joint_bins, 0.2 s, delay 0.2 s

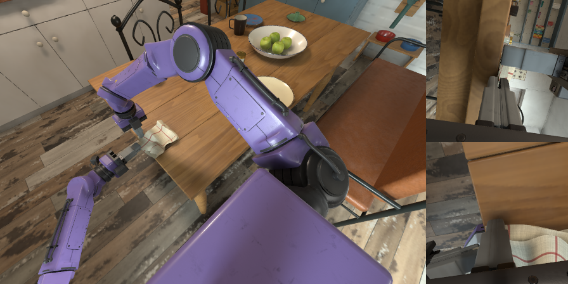R joints 117 3 27 70 131 64 13, 596 -117 774, 0 0 -100, 0 -100 0, 0. L joints 34 17 132 71 -40 -55 -169, 555 -75 763, 14 -99 -5, 1 -5 100, 2. Torso joints 631. Camera 100 -48 1334, 39 -38 -84, -69 -72 0

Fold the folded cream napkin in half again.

128 127 128 127 128 128 129 0 131 125 128 121 130 125 127 0 128
